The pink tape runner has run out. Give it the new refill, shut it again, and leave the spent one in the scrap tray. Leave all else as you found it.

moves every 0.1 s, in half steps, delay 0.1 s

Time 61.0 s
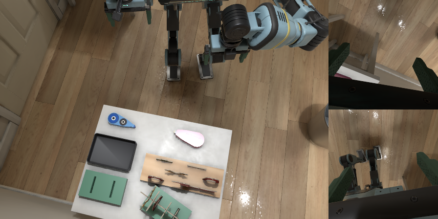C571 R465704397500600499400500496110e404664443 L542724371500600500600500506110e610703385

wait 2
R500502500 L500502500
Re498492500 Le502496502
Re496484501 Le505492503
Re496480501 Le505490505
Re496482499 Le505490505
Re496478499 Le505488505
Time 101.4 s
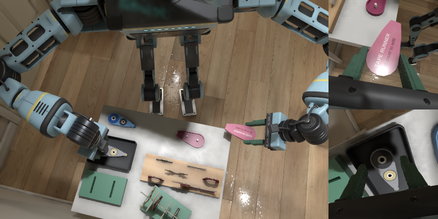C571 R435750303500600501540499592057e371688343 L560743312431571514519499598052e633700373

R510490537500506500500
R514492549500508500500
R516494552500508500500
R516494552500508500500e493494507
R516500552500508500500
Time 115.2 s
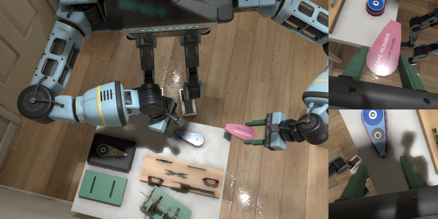C571 R497745319530595488462500407057e403689321 L560743312431571513519499598052e633700373

hold
hold
hold
hold
L491500497
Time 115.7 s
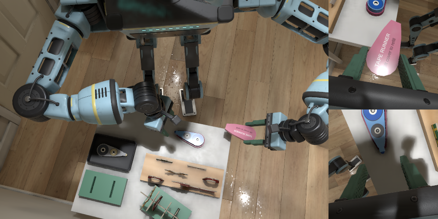C571 R496745320531594487462500407057e402689321 L560743312431571514519499598052e633700373

L479500497
L463504496
L451506495
L439506495
L430504495
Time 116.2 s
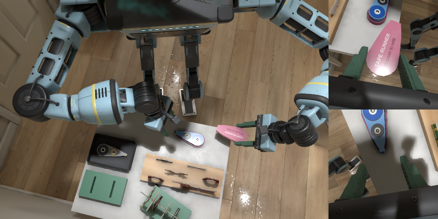C571 R496745320530594487462500407057e402689321 L549744311431571514519499598052e630703368

L424506495
L424506493
L424508493
L430510495500502500500e466512461
L445510496
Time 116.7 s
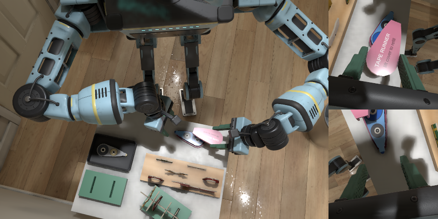C571 R496745320530594487462500407057e402689321 L529746309431571514519499598052e620708357

L457508498
L471510498
L480512499
L486516502
L489518506
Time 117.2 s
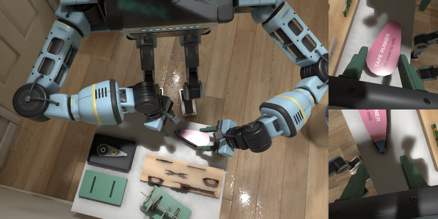C571 R496745320530594487462499407057e402689321 L521750309431571514520499598052e616711353

L489518506
L489514506
L493510505
L495508505
hold
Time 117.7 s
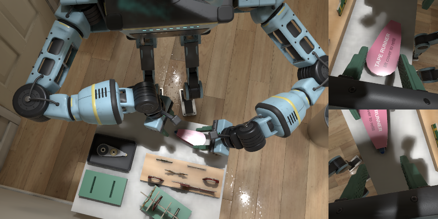C571 R496745320530594487462500407057e402689321 L518753310431571514520499598052e615713353

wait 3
L502500502
L502500502498498500500
L502502502
L500504502
L500506502
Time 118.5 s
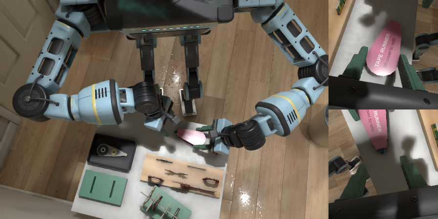C571 R496745320530594487462500407057e402689321 L519754310431571513519500598052e616713354

L498508502
L500508500
L500510502
R500500500 L500514502
hold
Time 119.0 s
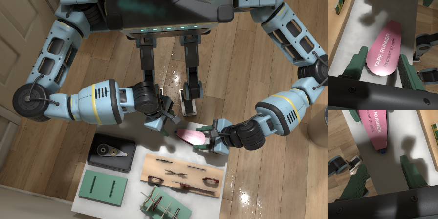C571 R496745320530594487462499407057e402689321 L519754311430570513519501598052e616714354

L500514502
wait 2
L500512502
L500508502
L502504502
L502500502
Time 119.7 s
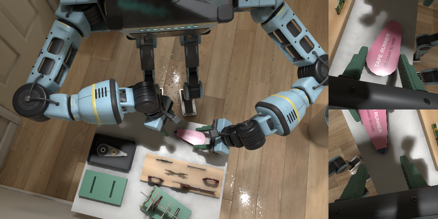C571 R496745320530594487462500407057e402689321 L519754311430570513519501598052e616714354

L502498502
L500496500
L500496500
hold
hold
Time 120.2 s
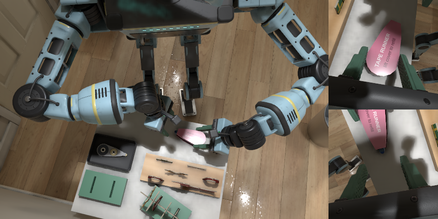C571 R496745320530594487462499407057e402689321 L519754311431571513519500598052e616713354

L498500498
hold
L498500498
L498500498
hold
hold
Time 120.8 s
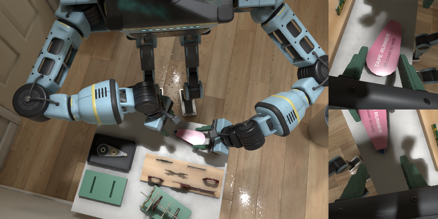C571 R496745320530594487462500407057e402689321 L518754310431571513519500598052e615713353

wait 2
L502502498
hold
L500504500
hold
L500504502
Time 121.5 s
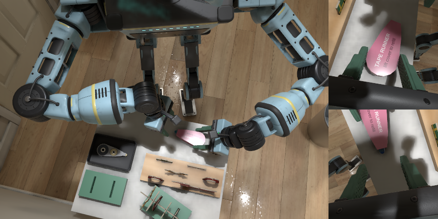C571 R496745320530594487462500407057e402689321 L518754310430570513519500598052e615713354

hold
hold
L500502502
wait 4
L502500502
L502498502
L500496500
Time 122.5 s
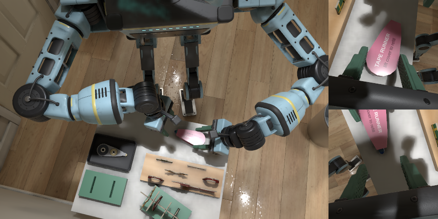C571 R496745320530594487462500407057e402689321 L519754311430570513519500598052e616713354

L498496500
hold
L500500500500502500500
hold
L500502500
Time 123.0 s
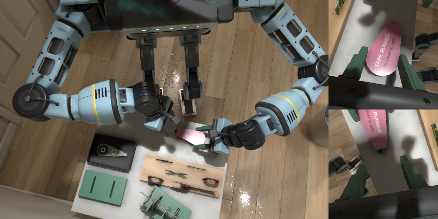C571 R496745320530594487462500407057e402689321 L519754311431571514520500598052e615713354

hold
hold
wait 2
L500500500500502500500
hold
L500502498
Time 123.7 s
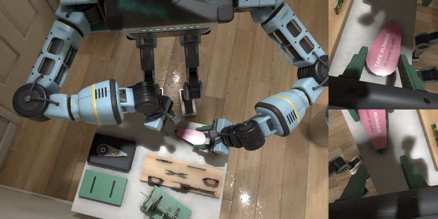C571 R496745320530594487462500407057e402689321 L519754311431571514520500598052e615713353

hold
L498504500
hold
L500502502
hold
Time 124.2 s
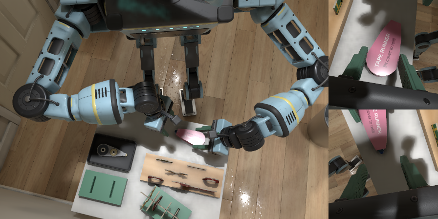C571 R496745320530594487462500407057e402689321 L518755311431571514520500598052e615714353

hold
hold
L502502500
L502504500
L500504500
L500504500
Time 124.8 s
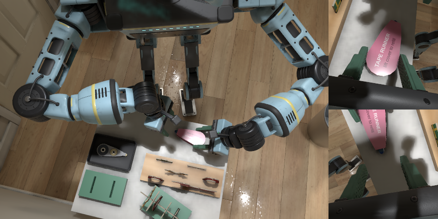C571 R496745320530594487462500407057e402689321 L519755311431571514520500598052e615714354

L500504500
L502504498
L502504498
L500504500
hold
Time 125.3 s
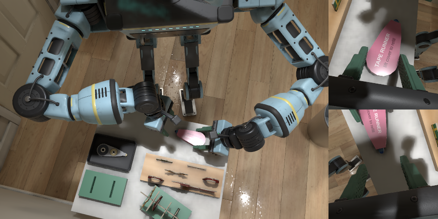C571 R496745320530594487462500407057e402689321 L519756311431571515521500598052e615714354

hold
hold
L500504500
L500506500
hold
L500508502499500496500
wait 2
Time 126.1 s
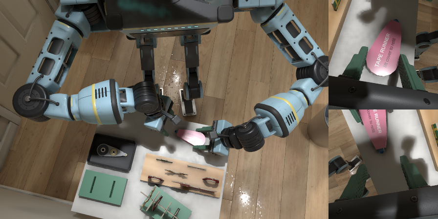C571 R496745320530594487462499407057e402689321 L519756311431571514520500598052e615714354

L498506502
L498502502
L498500502
L500496502500500500500
L500492500
L498492498
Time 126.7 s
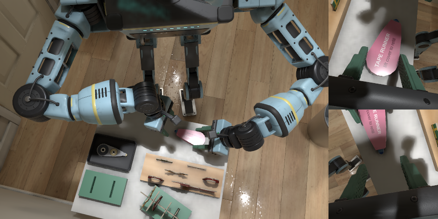C571 R496745320530594487462500407057e402689321 L519756311431571515520500598052e615714354

hold
L500498500
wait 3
L502502500
L500504500
L500506500
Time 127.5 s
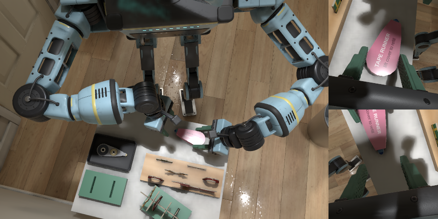C571 R496745320530594487462500407057e402689321 L519755311431571514520500598052e615714354

L500506500
hold
hold
L500500498
hold
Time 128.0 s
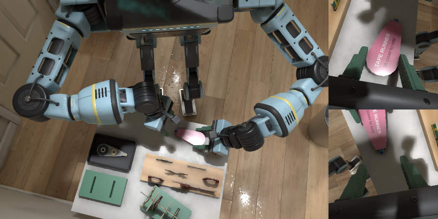C571 R496745320530594487462500407057e402689321 L519756311431571514520500598052e615714354

L500500500
hold
hold
L500500500500500500520
hold
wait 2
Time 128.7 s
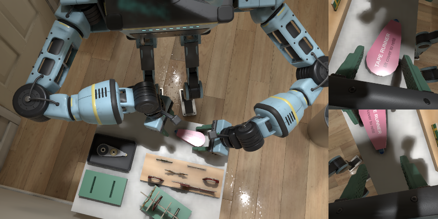C571 R496745320530594487462500407057e402689321 L519756311431571514520500598072e615714354

R498498500500498500540 L502496500
R496496501500498500540 L506490499
R492490501500500500540 L512478496
R486482504500500500533 L517468493
R481476507 L521462495e516476502
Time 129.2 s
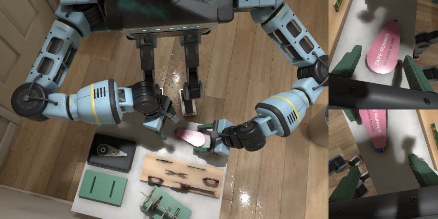C571 R495743320531594487463500407098e400688322 L521753310431571514520500598072e616712354

R475472506 L524462496e519474505
R473468506 L529462502500500500538
R473466506 L531464505
R471464509 L536464511
R467464509 L541458518
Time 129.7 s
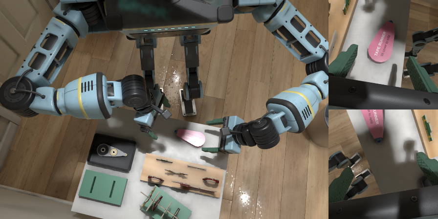C571 R488735322531594487463499407110e393683325 L528743310431571514520500598099e622706357

R467464509 L546456525
R465464509 L551454529
R467466509 L551458531
R471466509 L551460531
R479470507 L547466529
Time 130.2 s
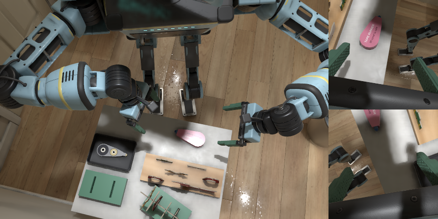C571 R478725324531594487463499407110e384678331 L542731318431571514520500598110e632698369

R483474505 L540468526
R486480502e486482512 L531476519
R490488502 L522486513
R494494501 L513492506
L505498503
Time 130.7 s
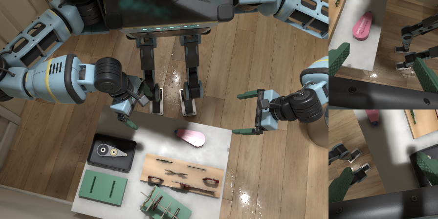C571 R474719325531594487463499407110e380674334 L551724323431571514520500598110e636694377

hold
hold
hold
hold
hold
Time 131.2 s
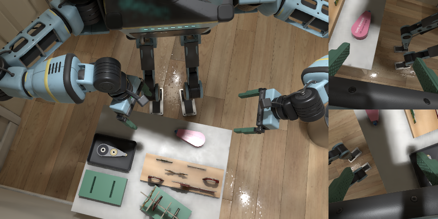C571 R474719325531594487463500407110e380674334 L551724324431571514520500598110e636694377

hold
hold
hold
hold
hold
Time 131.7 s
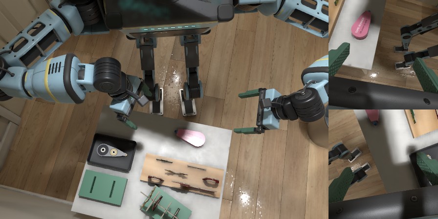C571 R474719325531594487463499407110e380674334 L551724324431571514520500598110e636694377

done
